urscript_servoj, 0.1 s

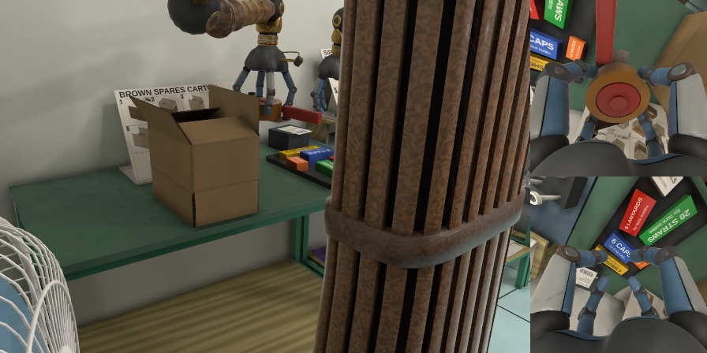R joints 100 21 -91 104 22 -95 -84, 546 -455 997, 14 0 -99, 17 98 2, 60, tips 0 -40 179, 40 0 179, 0 40 179, -40 0 179. L joints -9 39 -59 74 31 -98 36, 575 -189 1029, 0 6 -100, -89 46 3, 99, tips 0 58 178, 61 0 178, 0 -61 178, -60 0 178. Torso joints 664. Base. Camera -513 680 1296, 73 -59 -33, -62 -78 1
servoj([1.7432, 0.3707, -1.5821, 1.8203, 0.3877, -1.6548, -1.4632]) # right
rq_move(176) # right
set_thumb([0.000, -0.040, 0.179]) # right
set_index([0.040, 0.000, 0.179]) # right
set_middle([0.000, 0.040, 0.179]) # right
set_ring([-0.040, 0.000, 0.179]) # right
servoj([-0.1524, 0.6813, -1.0251, 1.2891, 0.5404, -1.7185, 0.6360]) # left
rq_move(126) # left
set_thumb([0.000, 0.058, 0.178]) # left
set_index([0.061, 0.000, 0.178]) # left
set_middle([0.000, -0.061, 0.178]) # left
set_ring([-0.060, 0.000, 0.178]) # left
set_torso([0.664])
set_base([0.000, 0.000, 0.0000])

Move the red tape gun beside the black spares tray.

servoj([-0.1803, 0.6730, -1.0650, 1.1596, 0.5496, -1.5982, 0.4814]) # left
rq_move(145) # left
set_thumb([0.000, 0.037, 0.173]) # left
set_index([0.030, -0.002, 0.169]) # left
set_middle([0.000, -0.029, 0.170]) # left
set_ring([-0.030, -0.002, 0.170]) # left
set_base([0.000, 0.000, -0.0001])
